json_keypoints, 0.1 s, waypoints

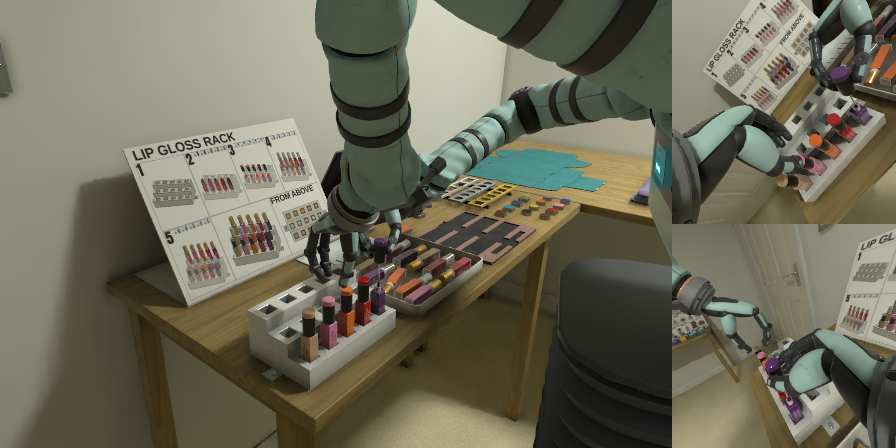R 446 -22 143, -33 83 -46, 93 38 1, 13, tips 13 26 105, 18 52 105, 4 52 105. L 476 84 142, -1 0 -100, -90 43 1, 24, tips 13 -21 104, 17 -57 106, 3 -57 105. Base. Camera 224 652 466, 37 -85 -37, -92 -40 0
{"right": {"points": [485.7, -121.5, 197.8, 430.5, -28.6, 143.0, 461.0, -16.2, 143.2], "thumb": [13.4, 26.2, 104.7], "index": [18.0, 51.9, 105.4], "middle": [3.9, 51.7, 105.0]}, "left": {"points": [477.4, 84.1, 261.5, 456.4, 93.3, 141.7, 496.2, 74.5, 141.4], "thumb": [12.8, -20.7, 104.3], "index": [17.4, -57.5, 105.5], "middle": [3.0, -57.1, 105.0]}, "base": [0.0, 0.0, 0.000]}

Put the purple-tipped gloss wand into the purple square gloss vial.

{"right": {"points": [485.8, -121.6, 198.1, 436.7, -26.3, 143.2, 455.2, -18.8, 143.3], "thumb": [14.9, 35.3, 102.4], "index": [17.6, 45.7, 103.5], "middle": [3.4, 49.0, 103.5]}, "left": {"points": [477.3, 84.1, 261.6, 456.7, 93.2, 141.8, 495.7, 74.7, 141.5], "thumb": [12.6, -20.8, 104.3], "index": [17.3, -57.5, 105.5], "middle": [3.1, -56.9, 105.0]}, "base": [0.0, 1.0, 0.000]}
